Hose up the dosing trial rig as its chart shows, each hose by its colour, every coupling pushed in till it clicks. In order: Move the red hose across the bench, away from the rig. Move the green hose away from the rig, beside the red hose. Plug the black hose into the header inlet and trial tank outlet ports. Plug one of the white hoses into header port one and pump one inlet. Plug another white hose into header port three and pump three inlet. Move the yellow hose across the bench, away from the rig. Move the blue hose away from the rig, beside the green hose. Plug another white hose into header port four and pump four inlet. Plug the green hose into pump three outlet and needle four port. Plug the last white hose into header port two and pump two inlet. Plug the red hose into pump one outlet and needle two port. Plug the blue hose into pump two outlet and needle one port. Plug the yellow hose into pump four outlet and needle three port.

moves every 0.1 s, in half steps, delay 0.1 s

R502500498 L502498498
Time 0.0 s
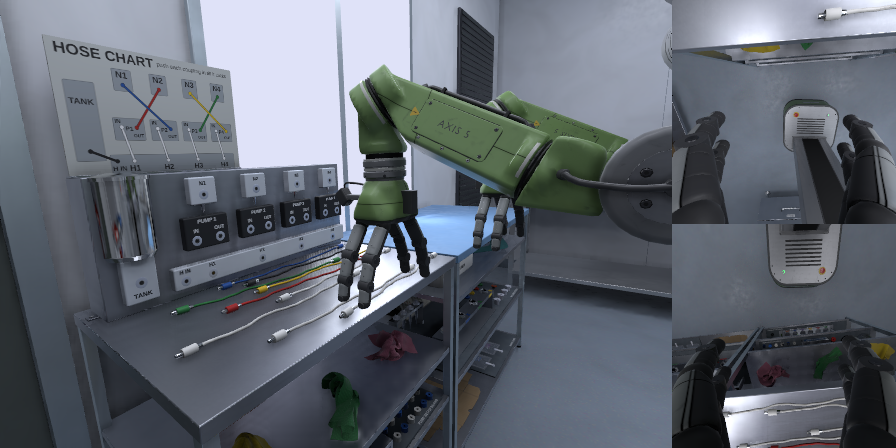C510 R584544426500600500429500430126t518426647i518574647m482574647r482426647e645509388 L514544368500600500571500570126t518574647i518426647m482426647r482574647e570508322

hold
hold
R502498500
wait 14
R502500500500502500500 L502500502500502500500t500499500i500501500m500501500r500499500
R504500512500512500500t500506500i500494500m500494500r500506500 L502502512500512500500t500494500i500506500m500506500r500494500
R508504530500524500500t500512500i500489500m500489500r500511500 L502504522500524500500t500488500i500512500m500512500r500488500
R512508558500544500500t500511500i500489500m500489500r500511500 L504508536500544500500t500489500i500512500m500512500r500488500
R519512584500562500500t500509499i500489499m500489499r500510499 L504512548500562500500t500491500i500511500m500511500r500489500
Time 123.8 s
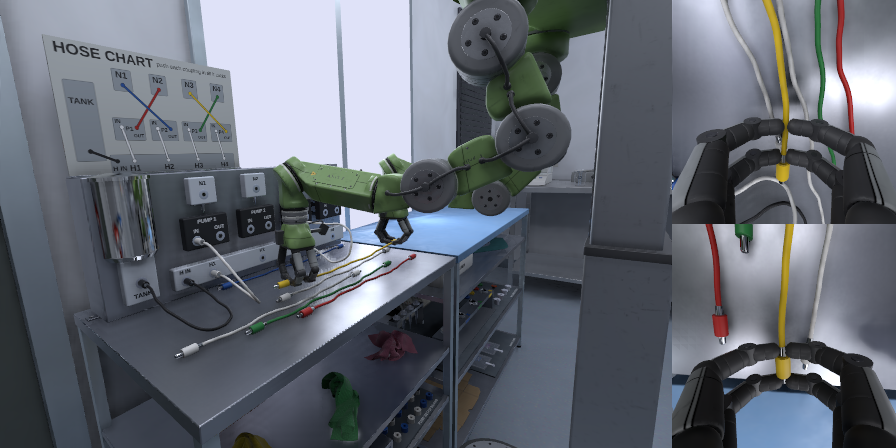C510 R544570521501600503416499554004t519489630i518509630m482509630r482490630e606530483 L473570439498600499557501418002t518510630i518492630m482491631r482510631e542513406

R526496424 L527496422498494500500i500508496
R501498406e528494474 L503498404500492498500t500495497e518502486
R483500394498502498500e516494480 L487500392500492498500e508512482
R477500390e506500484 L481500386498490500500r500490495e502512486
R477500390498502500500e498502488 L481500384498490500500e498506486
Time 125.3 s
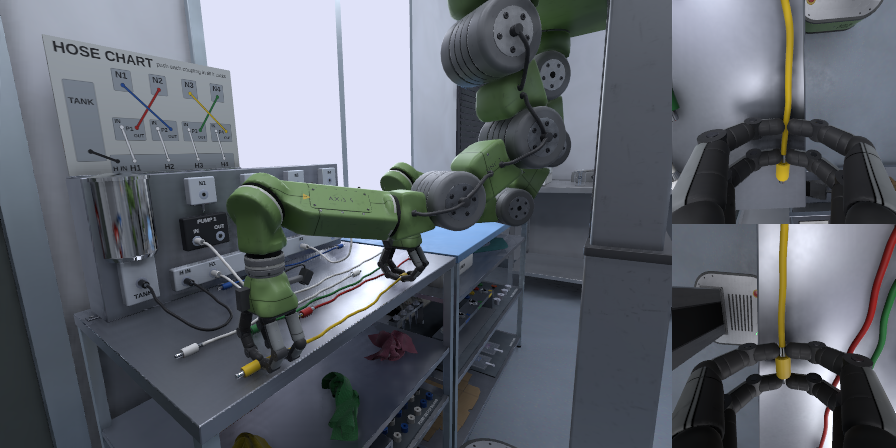C510 R537577455502600502417500556004t519489630i518509630m482509630r482490630e609534468 L468578371498600499570500429001t518510630i518493630m482491631r482509631e544518391

Rt500504498i500492496m500493496r500508496
Ri500493497m500494497r500507497
R502502500 Lt500494497
Rm500493497
Ri500492496r500508497 Lt500495497
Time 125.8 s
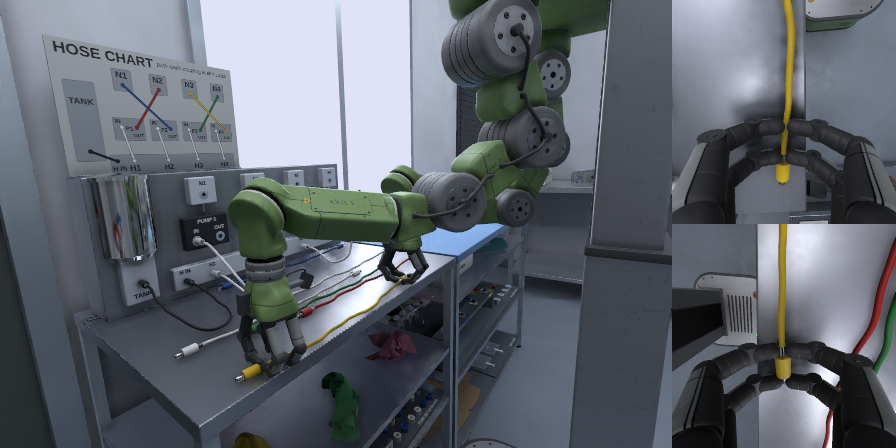C510 R537578455501600502417500556004t519489630i518509630m482509630r482490630e609535468 L468579371498600498570500429001t518510630i518493630m482491631r482509631e544519391

Rt500502499i500496498m500497498r500504498 Lt500498498i500503498m500506497r500494497
Rt500497500i500503499m500504500r500497500 Lt500504500i500496500m500498499r500502499
Rt500493501i500508500m500509501r500492501 Lt500508500i500490501m500492500r500508500
Rt500493501i500509500m500510501r500491501 Li500490501m500491500r500509500
Ri500509501r500492501
R502498502t500499500i500504500m500503500r500497500 Lm500497500r500503500
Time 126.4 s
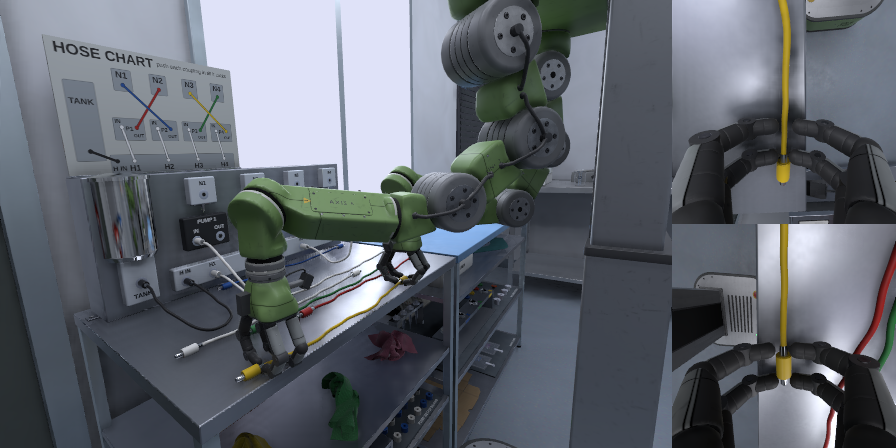C510 R537579455502600502417500556016t519483631i518515630m482515630r482484631e609535468 L468579371498600498570500429015t518517630i518485631m482485630r482515631e544519391

Ri500501500
Ri500499500r500501500
hold
R502496500 L502496500
R502490500 L502488500
R504480500 L504480502
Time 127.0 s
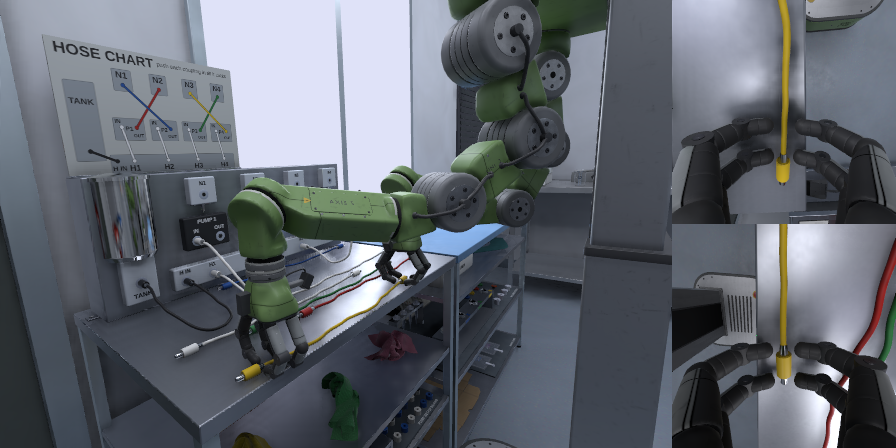C510 R537579455502600502417500556020t519482631i518518630m482518631r482482631e609535469 L468579371498600498570500429020t518518630i518482631m482482630r482518631e544518391

R504466506 L504466508
R506456516t500497500i500503500m500503500r500497500 L508456520t500502500i500498500m500498500r500502500
R508458538500502500500t500492500i500508500m500508500r500492500 L514456550500498498500t500508501i500492500m500492500r500508500
R510464562498504502500 L523462578502496498500
R511472578498506502500 L527470598502494498500t500505500
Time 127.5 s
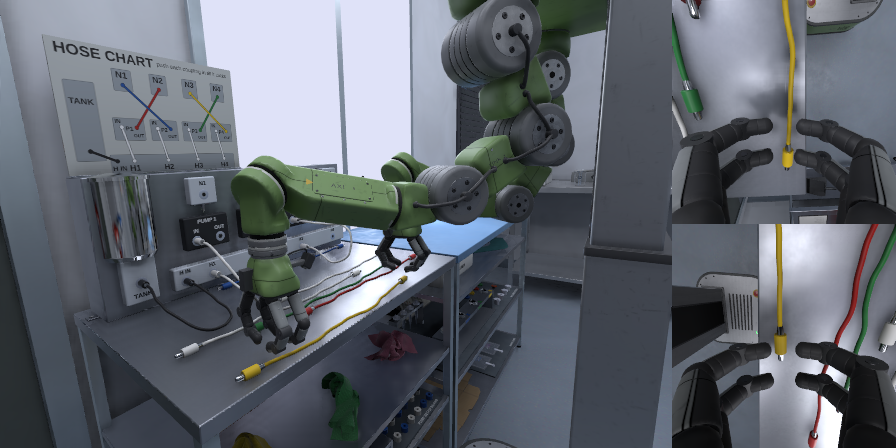C510 R537570459501600502418500557026t519479631i518521631m482521631r482479631e609532469 L469570376498600498570500429025t518521631i518480631m482480631r482520631e546515393

R511476584498506500500 L529476610504494498500
R507482588500506500500 L525482612504494496500
R501488590500506500500 L519488612502494498500e504498514
R495494592502506500500 L513494616502494498500e494508516
R491496592502506500500 L505498616
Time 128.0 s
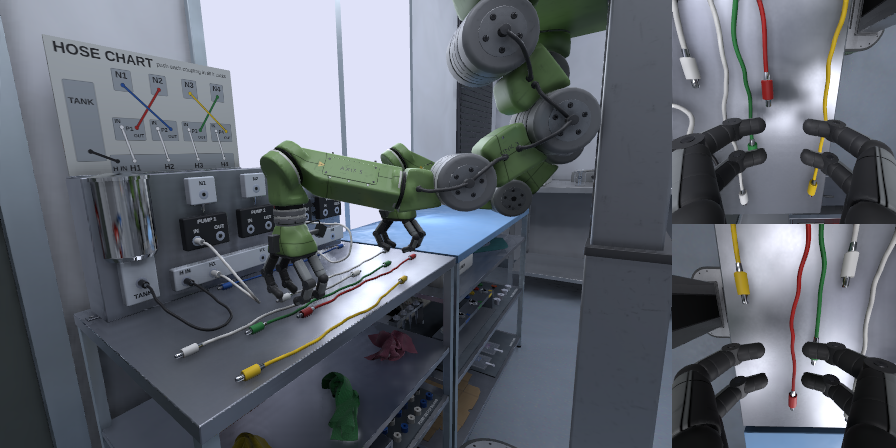C510 R539564482500600499421501561036t519474631i518526631m482526631r482474631e610529474 L475564405499600499574500433036t518526631i518474631m482474631r482526631e551512397

R485500588 L497502610502496498500
R477502584500502500500 L489502604502496498500
R462504576500502498500 L471504588500496498500
R446502566498502496500 L450504574498498496500
R436504560498500496500 L438506566498500496500
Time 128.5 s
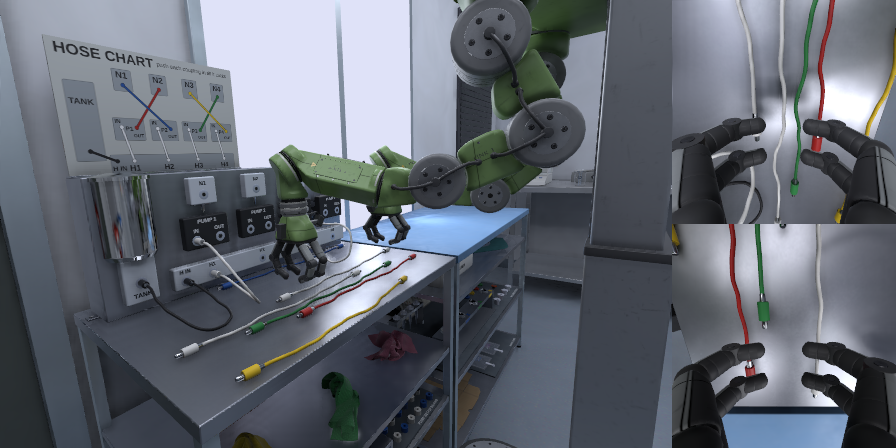C510 R533564506501600498423502564036t519474631i518526631m482526631r482474631e600527481 L472564433501600498577498436036t518526631i518474631m482474631r482526631e542510404

R434504556498500496500 L434506560498500496500
R436504554498500496500 L436504556498500496500
R442502550498500498500 L440502552498500498500
R458500536498500500500 L456500540
R474498522 L472498524500500500500
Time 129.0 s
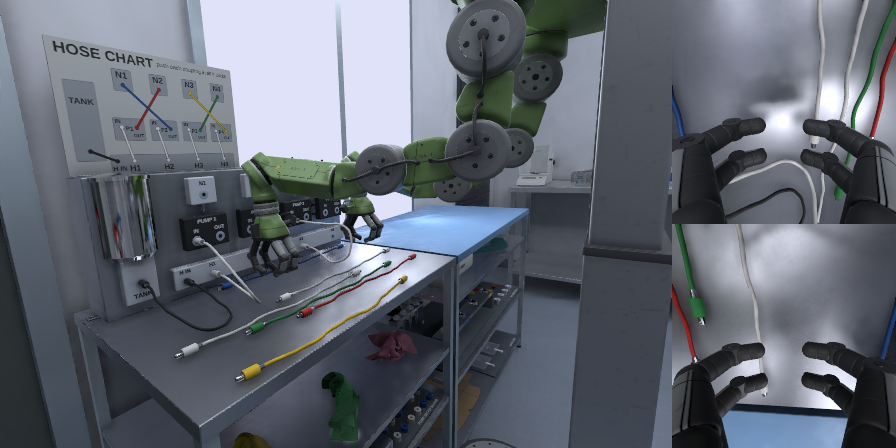C510 R516566522507600495423509564036t519474631i518526631m482526631r482474631e580519493 L455567449507600495577491436036t518526631i518474631m482474631r482526631e520504417

R490496508 L490496510
Re496474502
R502498498500500500500
Re500474500
R502498500e500478500 L500500500e496502502
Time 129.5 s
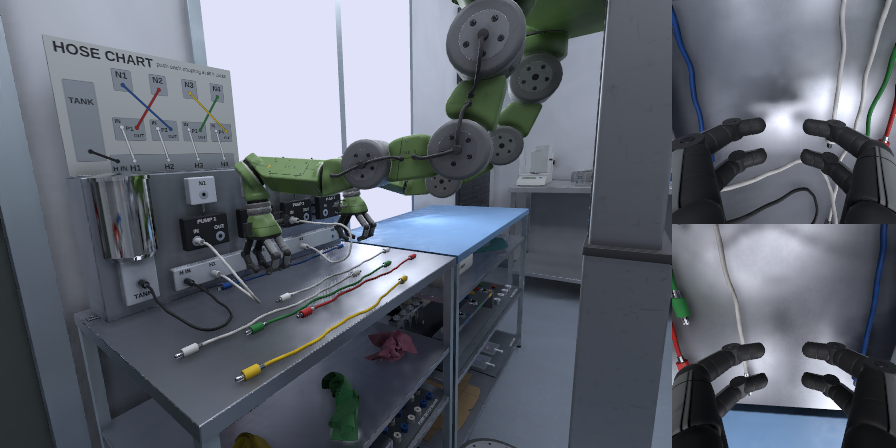C510 R512566525507600494423509564036t519474631i518526631m482526631r482474631e576517495 L452566453507600494577491436036t518526631i518474631m482474631r482526631e516502420

Re500488500
hold
hold
hold
R502498498
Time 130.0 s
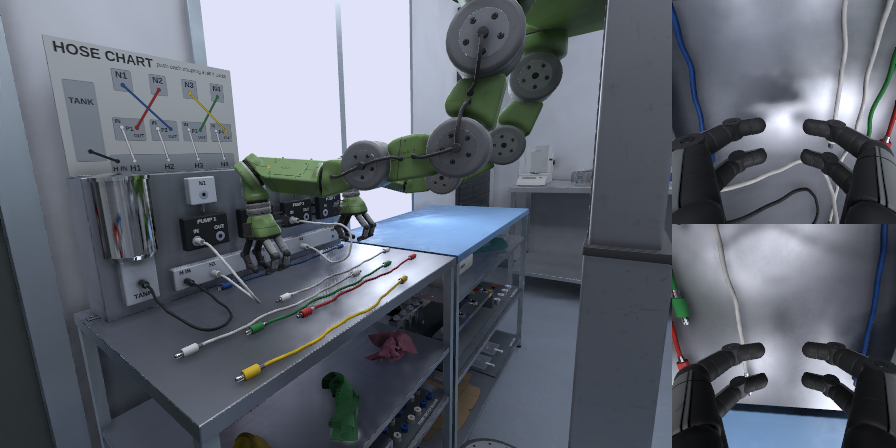C510 R512566525507600494424509564036t519474631i518526631m482526631r482474631e577514495 L451566453507600494577491436036t518526631i518474631m482474631r482526631e516502420

hold
L502498498
hold
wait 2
Lt500504502i500497502m500497502r500503502
Lt500521509i500480510m500479510r500520510
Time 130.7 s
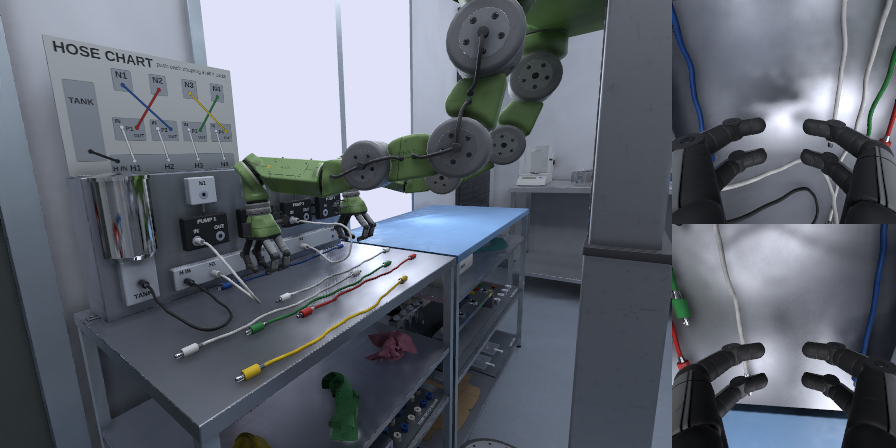C510 R512566525507600494424509564036t519474631i518526631m482526631r482474631e577514495 L451566452507600495577491436036t518526631i518474631m482474631r482526631e516502420

Lt500547508i500451510m500451510r500549510
Lt500563497i500434498m500434498r500566498
Lt500554488i500444488m500444488r500556488
Li500468485
Lt500511493r500513492
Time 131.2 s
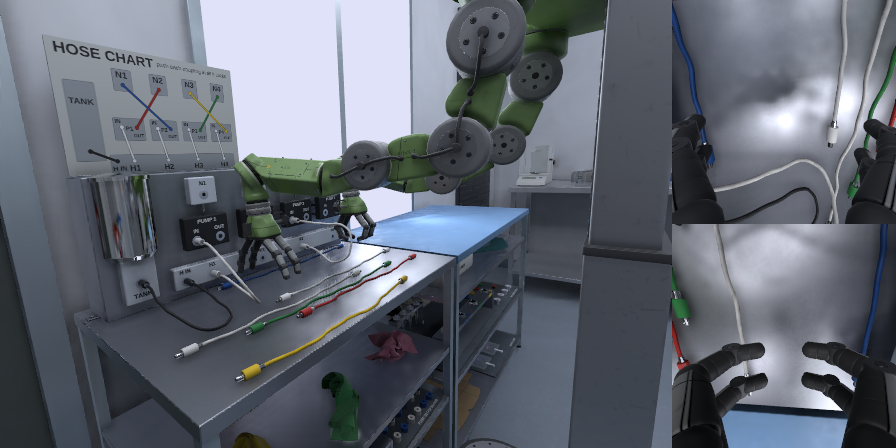C510 R512566525507600494424509564036t519474631i518526631m482526631r482474631e577514495 L451566452507600495577491436126t519595631i518405634m482405633r482595634e516502420

Li500496497r500504497
hold
Rt500497502i500503502m500503502r500497502
Rt500480509i500520510m500520510r500479510
Rt500453508i500549510m500549510r500451510
Rt500437497i500566498m500566498r500434498
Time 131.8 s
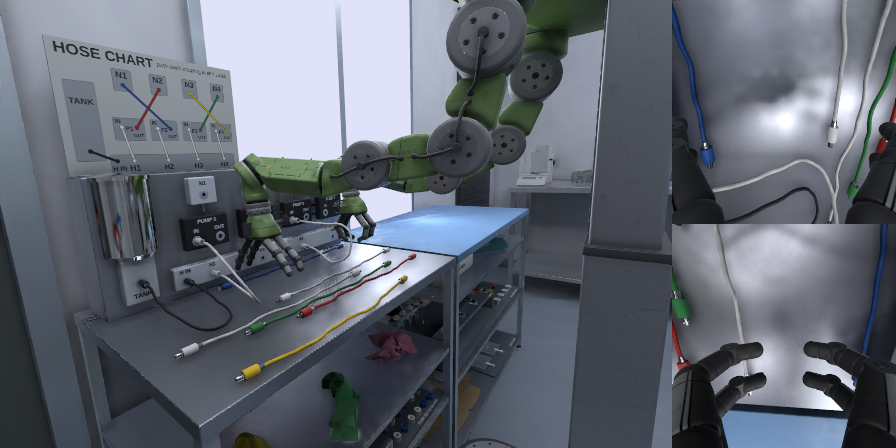C510 R512566525507600494424509564040t519472632i518528632m482528632r482472632e577514495 L451566452507600495577491436126t519601627i518397629m482398629r482602629e516502420

Rt500446488i500557488m500556488r500444488
Rt500469487
hold
Rm500504497r500496497
hold
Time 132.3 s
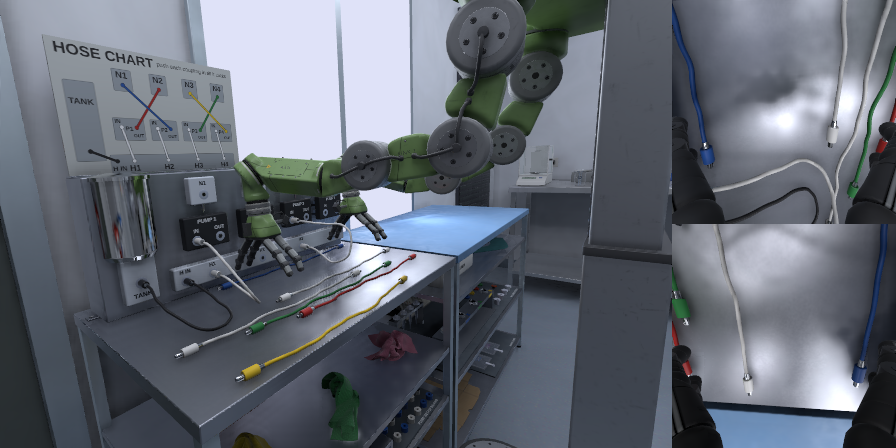C510 R512566525507600494424509564126t519400628i518602629m482601630r482399630e577514495 L451566452507600495577491436126t519601627i518398629m482398629r482602629e516502420

R500504502 L502502502
R496512504 L496510504
R492522508 L492520508
R490530512 L488528510
R490530512 L488528510
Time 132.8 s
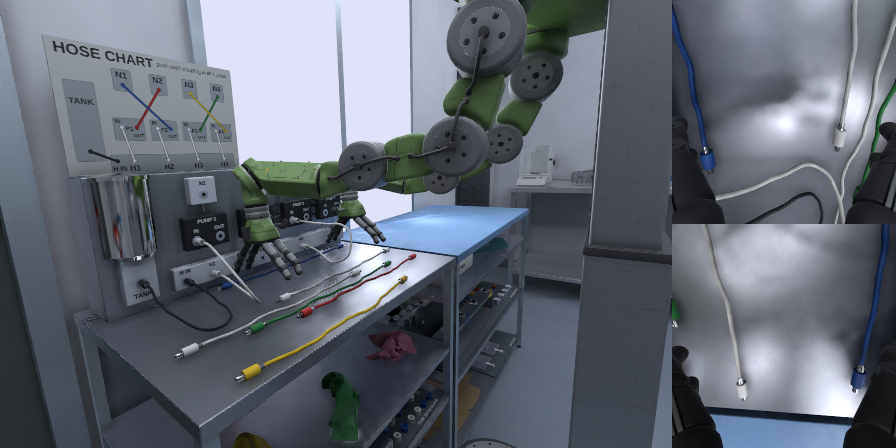C510 R510569526507600494423509564126t519399627i518603629m482602629r482398629e575514496 L450569453507600494577491436126t519601627i518398629m482398629r482602629e514502421

R490522510 L490522508
R494518506 L494516508
R498514504 L498514506
R502512502 L502512502
R510508494 L510510496
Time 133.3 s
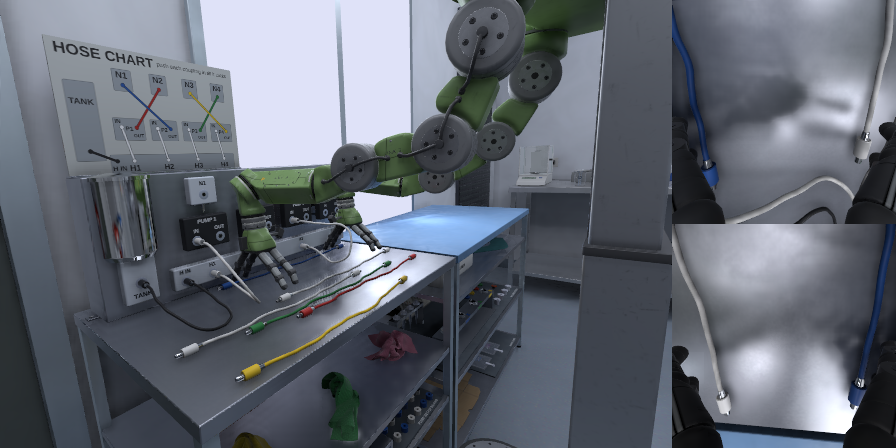C510 R507576528507600494424509564126t519399627i518603629m482602629r482398629e573514497 L447576456507600494577491436126t519601627i518398629m482398629r482602629e511503423

R522506484 L520506484
R532500476 L534500472
R540498470 L542498466
R542498468 L544498466
R540500468 L542496468
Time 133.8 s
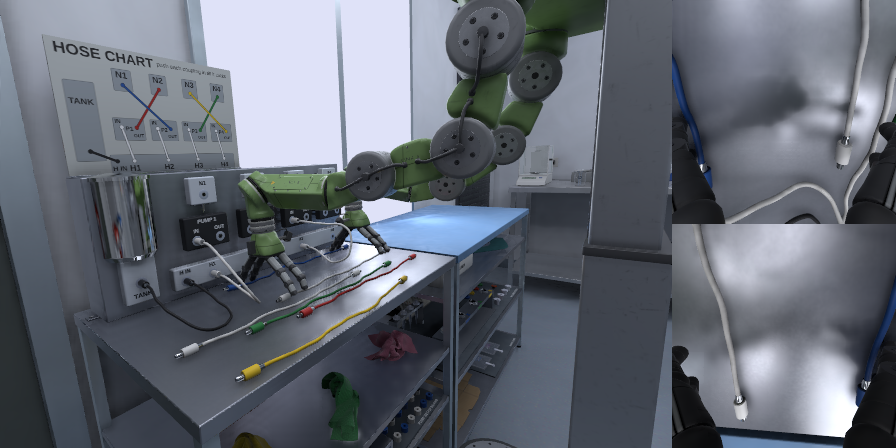C510 R514577523506600494423509564126t519399627i518603629m482602629r482398629e579519494 L454577450506600495577492436126t519601627i518397629m482398629r482602629e518507419

R536498470 L540496470
R528486478 L532484476
R516464488 L518466486
R504454496 L506456496
R500460502 L502460500
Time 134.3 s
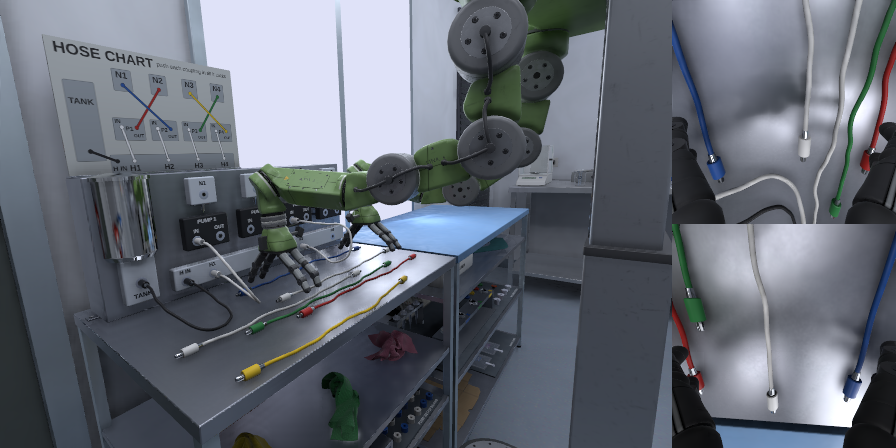C510 R521572517506600494423508564126t519399627i518603629m482602629r482398629e587523489 L461572444506600495577492436126t519601627i518397629m482398629r482602629e527509413

R500472502 L500472502
L500486502
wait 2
R502498500
Lt500499501i500502501m500501501r500499501
Lt500493506i500508506m500508506r500492506
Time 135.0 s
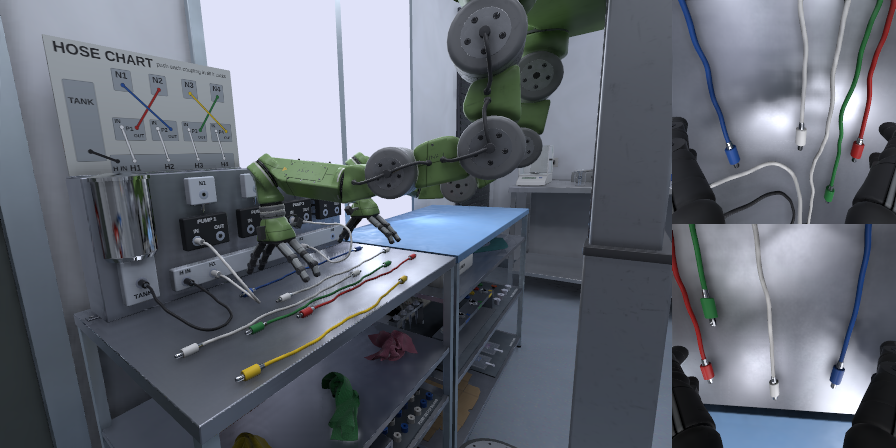C510 R521567517507600494423509564126t519399627i518603629m482602629r482398629e586520489 L461567444507600495577491436126t519601627i518397629m482398629r482602629e526506413

Lt500484514i500518513m500518513r500482513
Lt500477516i500524515m500524515r500476515
Lt500480513i500521512m500521512r500479512
hold
Li500506503
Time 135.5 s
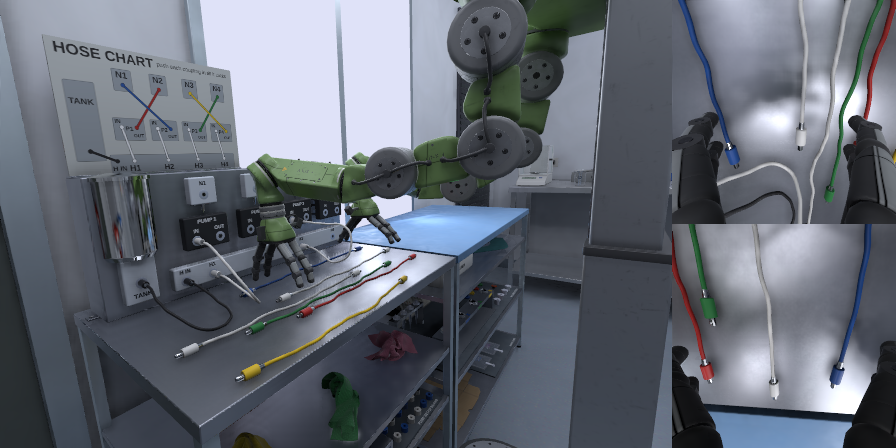C510 R521567517507600494423509564126t519399627i518603629m482602629r482398629e585520490 L461567444507600495577491436126t519577645i518422645m482422644r482578644e526506413

hold
Lm500501501r500499501
Rt500501501i500498501m500499501r500501501
Rt500507506i500492506m500492506r500508506
Rt500517514i500482512m500482513r500518513
Rt500523517i500476515m500476516r500525516
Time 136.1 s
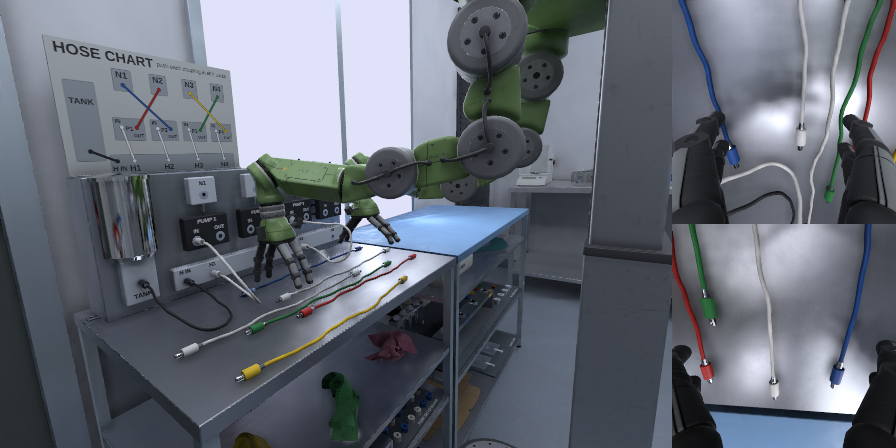C510 R521567517507600494423509564126t519403631i518598632m482598632r482401632e585520490 L461567444507600495577491436126t519574647i518426647m482425647r482575647e526506413

Rt500520513i500479512m500479512r500521512
Rm500486507r500514507
hold
hold
hold
R498498504t500506500i500493500m500493500r500506500 L498498502t500494500i500506500m500506500r500494500
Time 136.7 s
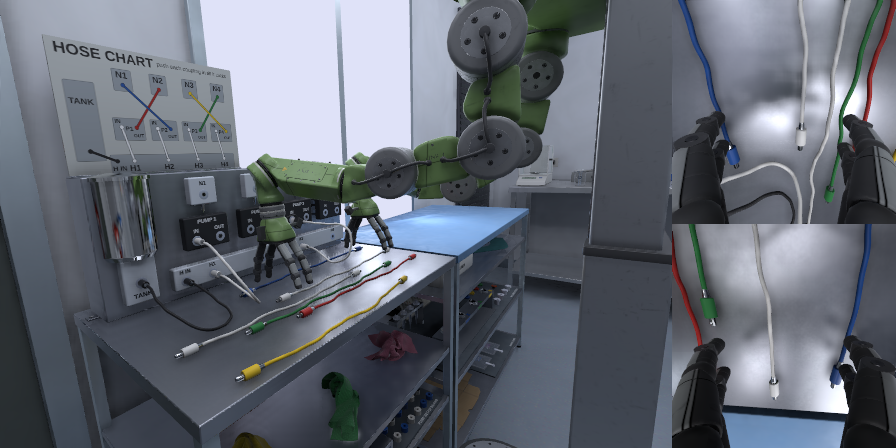C510 R521567517507600494423509564126t519426647i518575646m482574646r482426646e585520490 L461567444507600495577491436126t519574647i518426647m482426647r482574647e526506413

R494500508502500502500t500511500i500488500m500488500r500511500 L490500506500500502500t500489500i500511500m500512500r500488500
R486502516t500511500i500488500m500488500r500512500 L480500512500500504500t500488500i500512500m500511500r500489500
R480502520504500502500t500509500i500488500m500488500r500511500 L472500516502500504500t500491500i500511500m500511500r500489500
R476502524504502504500t500506500i500488500m500488500r500511500 L468500518502500504500t500494500i500511500m500511500r500489500
R474502524504502504500t500506500i500488500m500488500r500511500 L468500518502502506500t500495500i500511500m500511500r500489500
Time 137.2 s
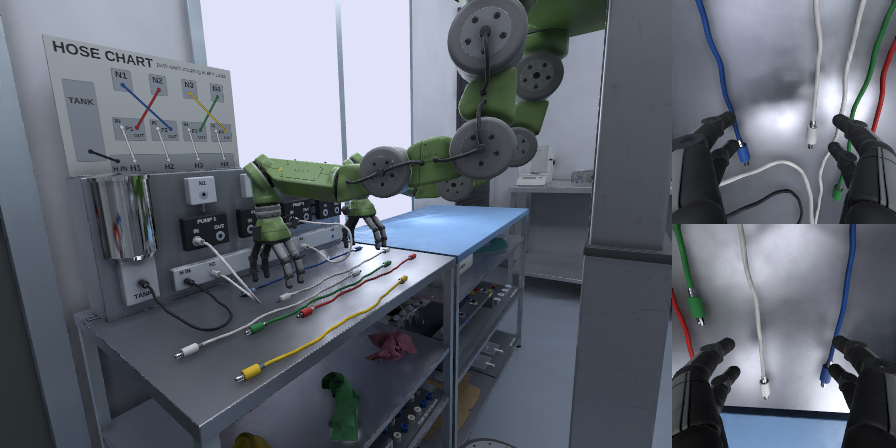C510 R517568521506600496423507564106t519438647i518561647m482560647r482439647e583519491 L457568447505600495577493436106t519561647i518439647m482439647r482561647e523506415

R474502526506500504500t500505500i500488500m500488500r500511500 L468500518502502506500t500495500i500511500m500511500r500489500
R476502526506500504500t500507500i500488496m500488496r500511499 L468502520504500506500t500494500i500511499m500511499r500489499
R476500526504500504500t500508500i500488492m500488491r500511494 L468500520504500506500t500493500i500511494m500511495r500489495
R476500526504500504500t500509500i500487486m500487486r500512489 L470500520502500506500t500492500i500512489m500511490r500489490
R476502524504500504500t500509497i500488487m500489487r500513485 L470500520502500506500t500491498i500513485m500513485r500487485
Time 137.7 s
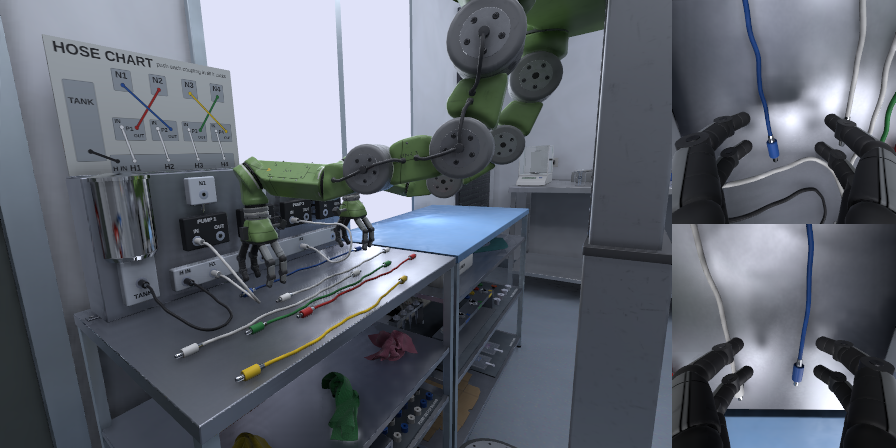C510 R510569528504600500424503565076t519449647i518541643m482541643r482456645e577517495 L447569452501600497576497436079t519552647i518456645m482456646r482544646e516504419

R478500522t500509494i500490492m500490492r500511489 L472500518t500491495i500511489m500511488r500489488
R480498522502500502500t500509490i500497497m500497497r500509494 L478500516t500491491i500509494m500510493r500490493
R484498518502500502500t500510487i500497499m500496499r500503498 L482498516t500491488i500503498m500503498r500497498
R488498512t500511490i500498500m500498500r500503500 L488496512t500489489i500503500m500503500r500497500
R494498506t500509494 L494496506t500490493
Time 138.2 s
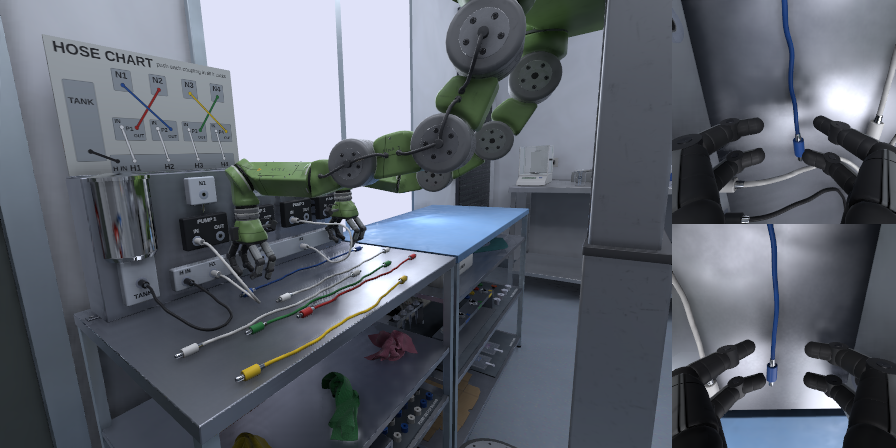C510 R503569534502600502424501565048t519464637i518528631m482528631r482472631e571512498 L439569457499600498577499436048t519537638i518472631m482472631r482528631e509500423

Rt500501502i500497499m500497499r500504499 Lt500495499i500502499m500502499r500498499
Ri500493498m500493498r500507498 Lt500502503i500506498m500506498r500494498
Rt500498499i500499500m500500501r500499500 Lt500501499i500501500m500501500r500499500
R502498500t500502497i500501501m500502501r500498501 Lt500497498i500499501m500499501r500501501
Ri500503501 Lt500496497
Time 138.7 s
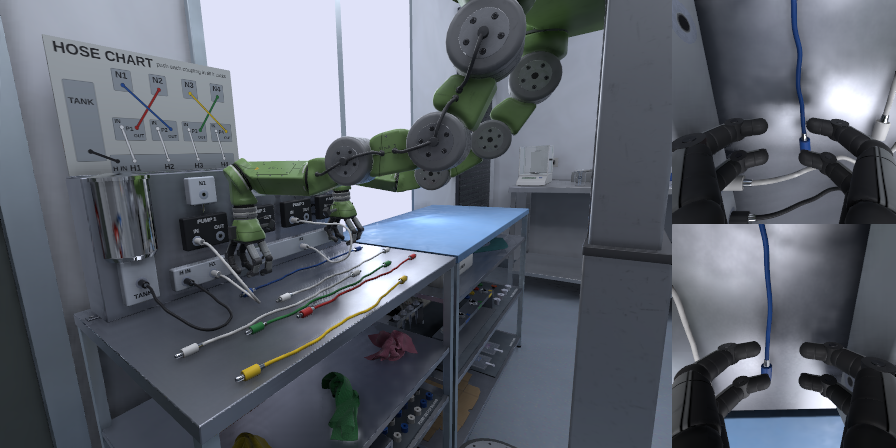C510 R502569535502600502424500565038t519469634i518523630m482523629r482477630e570511499 L438569458499600498577500436038t519530634i518477630m482477630r482523630e508500424

R504498500 L504498500
R508498496500502500500t500503499i500500499m500499500r500501500 L510498500500496502500
R512498492500506500500i500501500m500501500r500499500 L518498500500492502500
R518498488500510500500m500501500 L528498498500486500500
R522496484500512500500m500501500r500499500 L536498496500480500500
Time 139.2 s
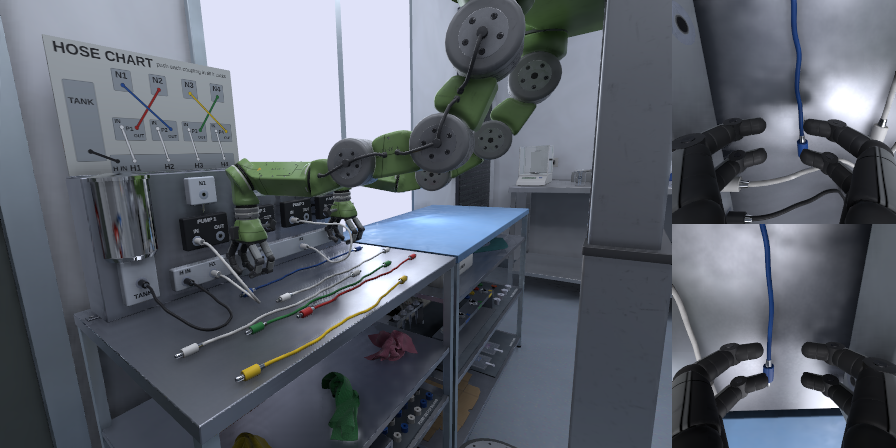C510 R502569535502600502425500566037t519473631i518525630m482526631r482475631e571512498 L439569458498600498578500437036t519526631i518474631m482474631r482526631e510501423

R520496484500510500500 L532498498500482500500
R514498490500506500500 L522498500500488500500
hold
R504500498 L504500500
hold
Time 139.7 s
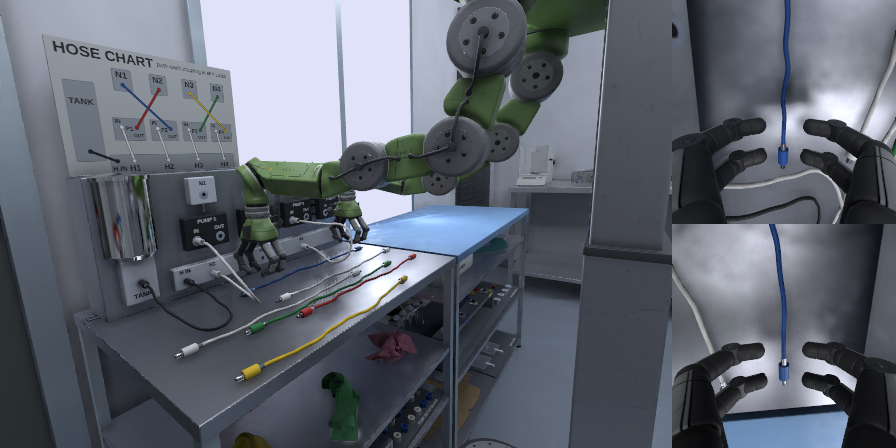C510 R506569531502600502430500572036t519474630i518526631m482527631r482474631e574515496 L446569458498600498586501448036t519526631i518474631m482474631r482526631e515503422

hold
R502506500500502500500t500503500i500497500m500497500r500503500 L502504496t500497500i500503500m500503500r500497500
R502514498t500505500i500495500m500495500r500505500 L500514492t500494500i500505500m500505500r500495500
R502522498500502500500m500495500r500505500 L496522488i500505500m500505500r500495500
R500526498500502502500t500503500i500495500m500495500r500505500e498502502 L494528486i500505500m500505500r500495500e490516498
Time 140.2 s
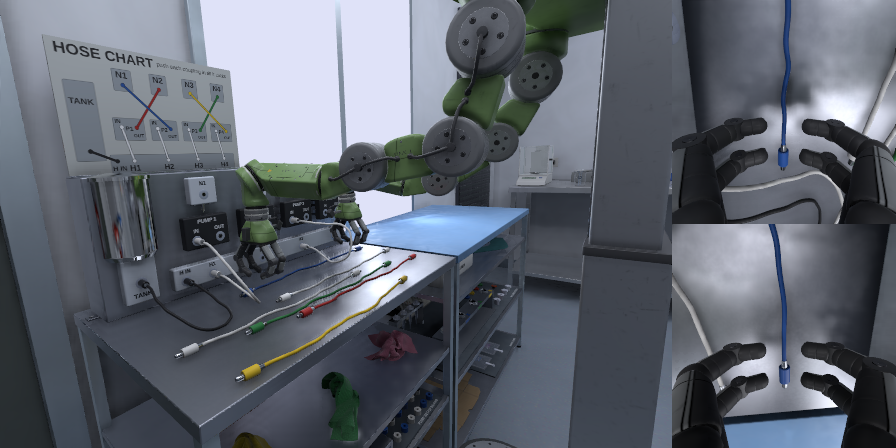C510 R506571531502600502431500572032t519476630i518524631m482524631r482476631e574516496 L445571457498600498586500448031t519524631i518476631m482476631r482524631e515503421

R500530498i500495500m500495500r500505500 L496530490t500498500i500505500m500505500r500495500
R502528498500502500500t500502500m500495500r500504500 L500526494t500498500
R502520500t500503500m500497500 L502518498t500498500
R504512500t500503500 L502512498t500501500i500502499m500502499r500498499
R504506500t500500499i500497499m500497499r500503499 L502506498t500498499i500505498m500505498r500495498
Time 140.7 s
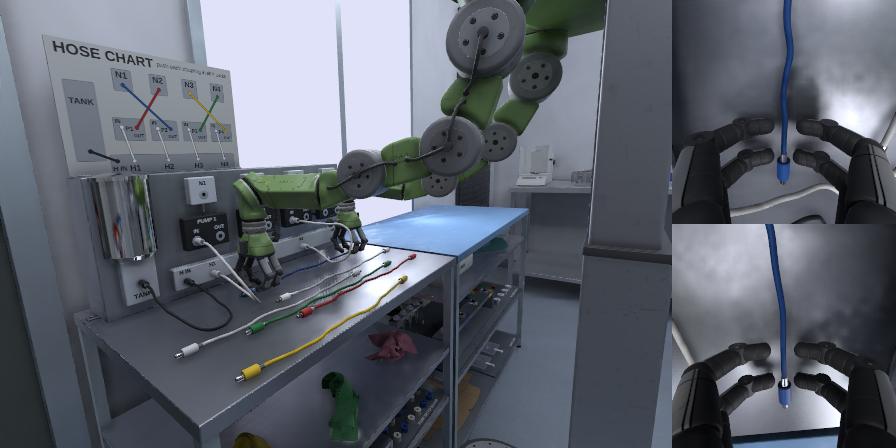C510 R506578531502600502432501573021t519480630i518518630m482517631r482482631e574516496 L444578455499600498586500448020t519519631i518483631m482482631r482518631e513506421

Rt500501500i500499500m500499500r500501500 Lt500500499i500501500m500501500r500499500
Ri500498499m500498499r500502499 Lt500497499i500503499m500504499r500496499
Rt500504499i500495498m500495498r500505498 Lt500498501i500501501m500501501r500499501
Rt500505498i500492497m500491496r500509496 Lt500495501i500504501m500504501r500496501
Rt500505498i500492497 Li500504501m500504501r500496501
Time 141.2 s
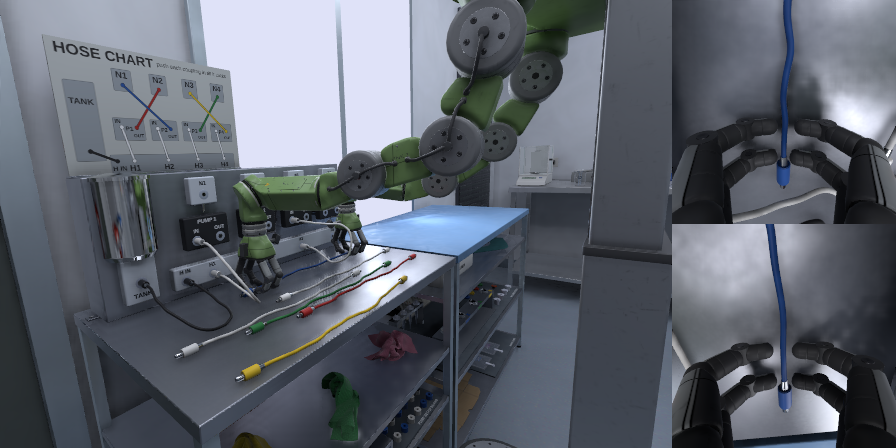C510 R506579531502600502432500573017t519482630i518516630m482516630r482484630e575517496 L444579455498600498586500448016t519517630i518486630m482486630r482514630e513507421

Rt500504499i500494498m500494498r500507498 L504500500t500495500i500504500m500505500r500495500
Rt500504500i500496499m500495499 Lt500496500i500505500m500505500r500495500
Ri500496499m500494498r500506498 Lt500496500i500505500m500501499r500500499
Rt500503499i500496499m500493498r500507498 Lt500496500m500500499r500500499
Rt500504498i500495498m500493497 Lt500496500i500505500
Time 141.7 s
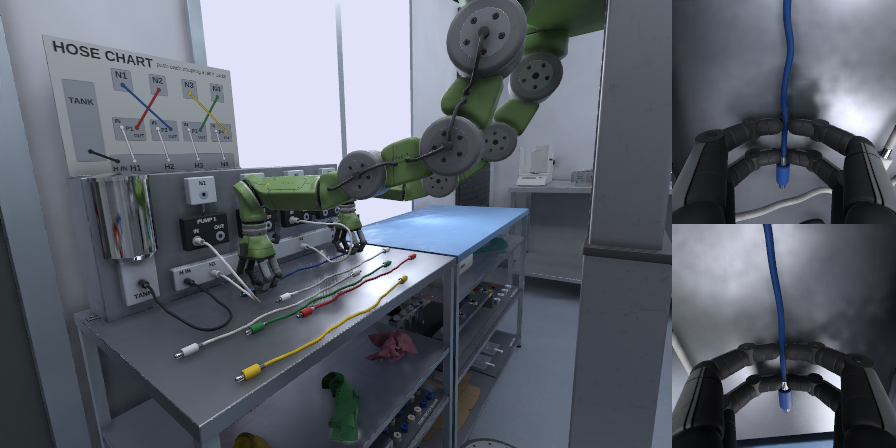C510 R506579531502600502432500573003t519489628i518508627m482510628r482490628e574517496 L444579455498600498586500448004t519511630i518491631m482490632r482510631e513507421

Rt500504499i500495498m500492497r500508497 Lt500495500i500506500
Lt500499499i500503498m500504499r500497499
Ri500494498 Lt500496497i500507496m500508497r500493497
Rt500504498m500491496r500509496 Lt500494495i500511493m500511495r500490495
hold
